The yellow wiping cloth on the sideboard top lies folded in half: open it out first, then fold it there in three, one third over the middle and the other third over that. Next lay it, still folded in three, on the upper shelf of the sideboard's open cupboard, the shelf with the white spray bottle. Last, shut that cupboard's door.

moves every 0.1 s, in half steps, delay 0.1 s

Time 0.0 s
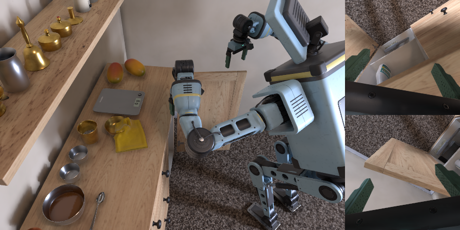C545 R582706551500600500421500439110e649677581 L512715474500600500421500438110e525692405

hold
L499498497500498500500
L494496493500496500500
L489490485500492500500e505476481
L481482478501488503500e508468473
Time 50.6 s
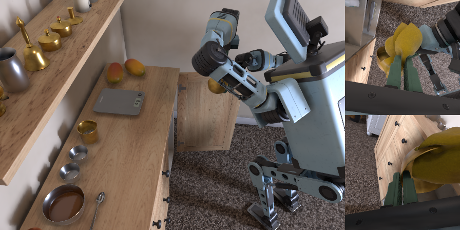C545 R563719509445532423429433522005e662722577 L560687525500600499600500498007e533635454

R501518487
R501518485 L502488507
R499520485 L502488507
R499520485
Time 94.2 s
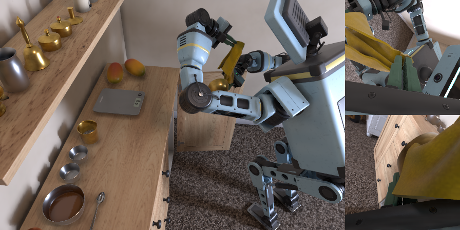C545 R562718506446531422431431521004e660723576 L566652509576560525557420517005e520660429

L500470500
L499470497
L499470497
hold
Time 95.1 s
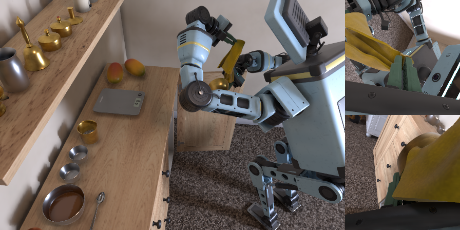C545 R562718506445531422431431521004e660723576 L566651509576560525558420517005e521659430

L498474510
L499474513
L499474515
L499476515
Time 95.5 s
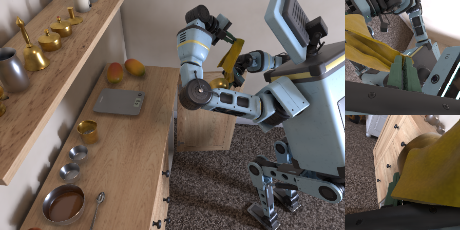C545 R562718506445531422431431521004e660723576 L566651512576560524558420517005e521658432

L499476515
L499476515
L499476515501498492500
L501476515e498502521
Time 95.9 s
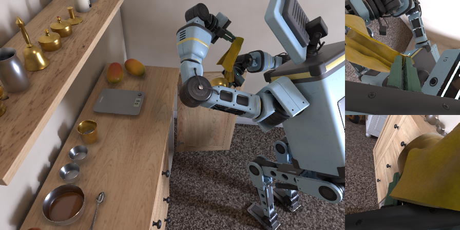C545 R562718506445531422431431522004e661723576 L566651515576560524558420518005e521657436

L501476515e499502519
L500476517e501496515
L498476516
hold
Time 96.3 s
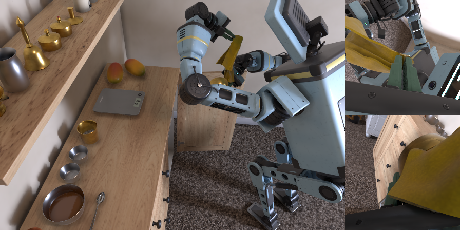C545 R562718507445530422431431522004e661722576 L566650518576560524558420518005e521657439

L500476504
hold
hold
hold
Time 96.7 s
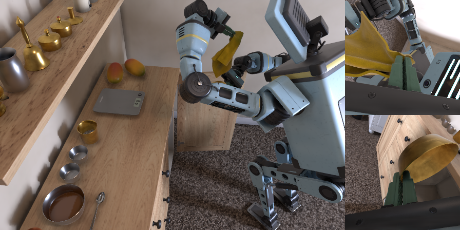C545 R562722506447535423428434520004e661723576 L566647519578557525555418517003e521657440

hold
L498504499
hold
hold
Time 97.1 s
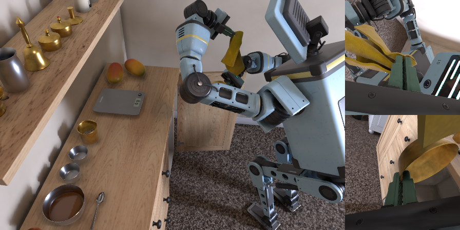C545 R562722506447535423428434520004e661723576 L566648519578557525555418518003e521657440

L500502500
hold
hold
hold
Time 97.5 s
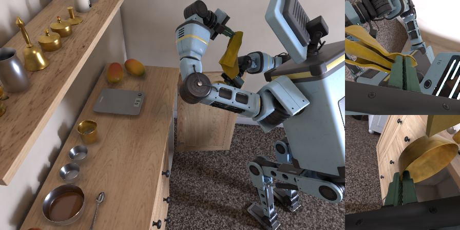C545 R562722506447535423428434520004e661723576 L565648519578557525555418518003e521657440

hold
hold
hold
hold
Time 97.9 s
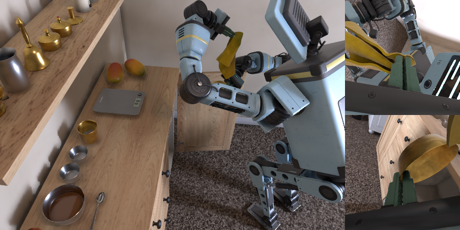C545 R562722506447535423428434520004e661723576 L565648519578557525555418518003e521657440

hold
hold
hold
hold
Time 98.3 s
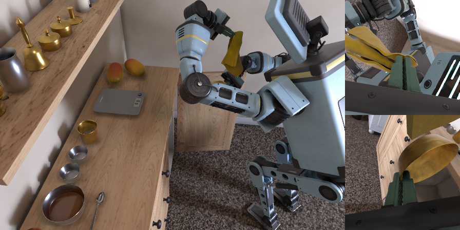C545 R562722506447535423428434520004e661723576 L565648519578557525555418518003e521657440

hold
hold
hold
hold
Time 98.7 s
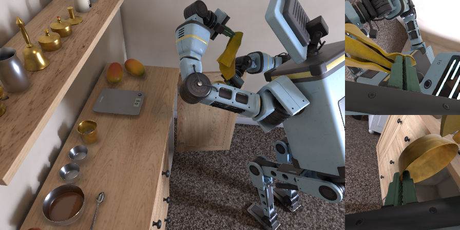C545 R562722506447535423428434520004e661723576 L565648519578557525555418518003e521657440

hold
hold
hold
hold
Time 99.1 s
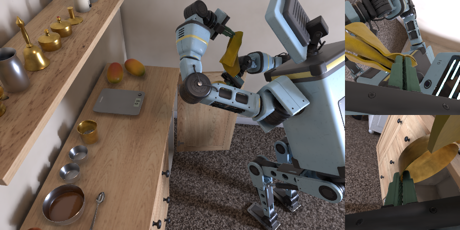C545 R562722506447535423428434520004e661723576 L565648519578557525555418518003e521657440

hold
hold
hold
hold
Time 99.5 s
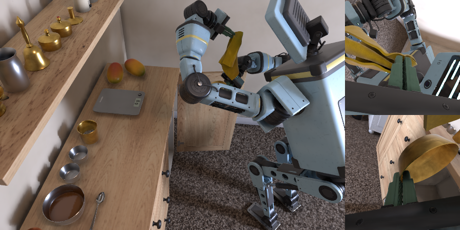C545 R562722506447535423428434520004e661723576 L565648519578557525555418518003e521657440

hold
hold
hold
hold
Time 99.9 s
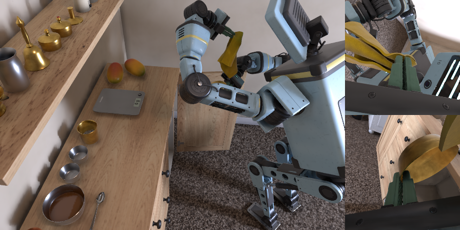C545 R562722506447535423428434520004e661723576 L565648519578557525555418518003e521657440

hold
hold
hold
hold
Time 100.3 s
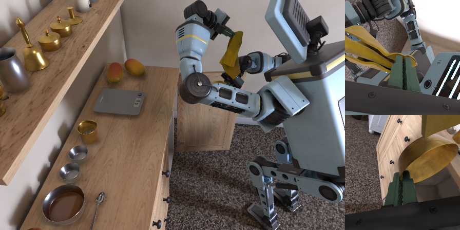C545 R562722506447535423428434520004e661723576 L565648519578557525555418518003e521657440

hold
hold
hold
hold
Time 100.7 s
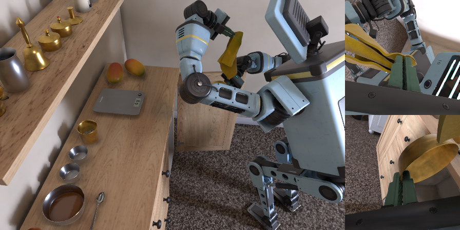C545 R562722506447535423428434520004e661723576 L565648519578557525555418518003e521657440

hold
hold
hold
hold
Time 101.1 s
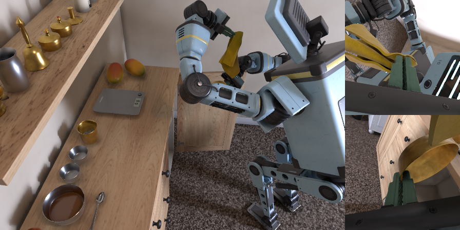C545 R562722506447535423428434520004e661723576 L565648519578557525555418518003e521657440

hold
hold
hold
hold
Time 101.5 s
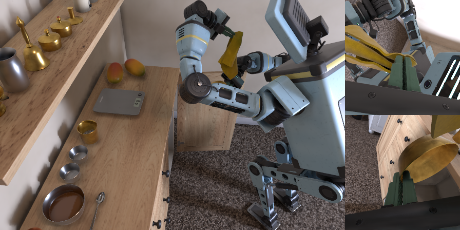C545 R562722506447535423428434520004e661723576 L565648519578557525555418518003e521657440

hold
hold
hold
hold
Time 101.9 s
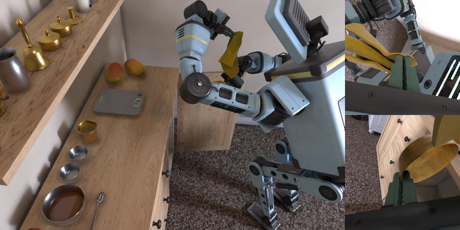C545 R562722506447535423428434520004e661723576 L565648519578557525555418518003e521657440

hold
hold
hold
hold
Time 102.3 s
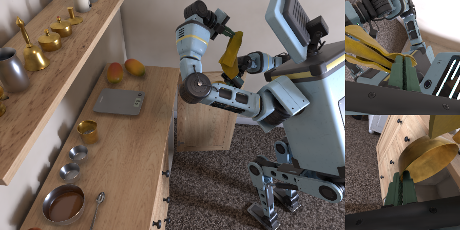C545 R562722506447535423428434520004e661723576 L565648519578557525555418518003e521657440

hold
hold
hold
hold
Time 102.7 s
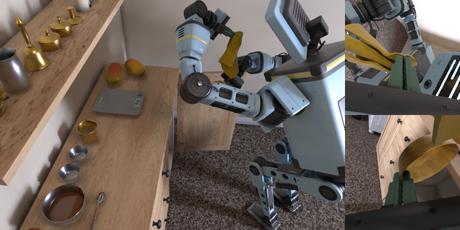C545 R562722506447535423428434520004e661723576 L565648519578557525555418518003e521657440

hold
hold
hold
hold
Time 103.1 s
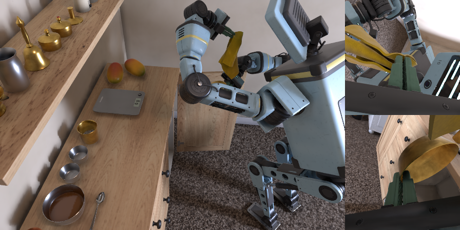C545 R562722506447535423428434520004e661723576 L565648519578557525555418518003e521657440

hold
hold
hold
hold
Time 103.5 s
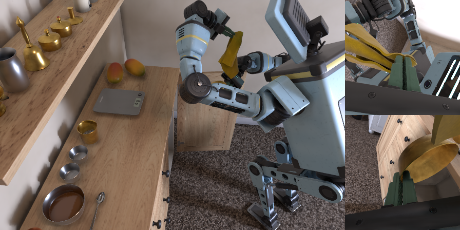C545 R562722506447535423428434520004e661723576 L565648519578557525555418518003e521657440

hold
hold
hold
hold
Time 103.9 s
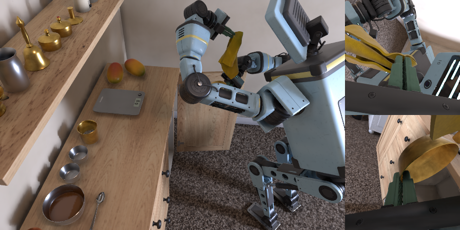C545 R562722506447535423428434520004e661723576 L565648519578557525555418518003e521657440

hold
hold
hold
hold
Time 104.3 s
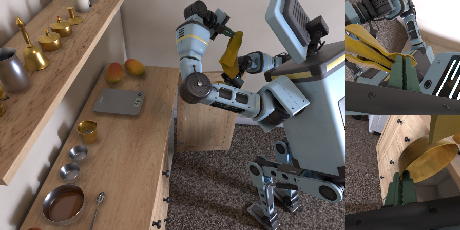C545 R562722506447535423428434520004e661723576 L565648519578557525555418518003e521657440

hold
hold
hold
hold
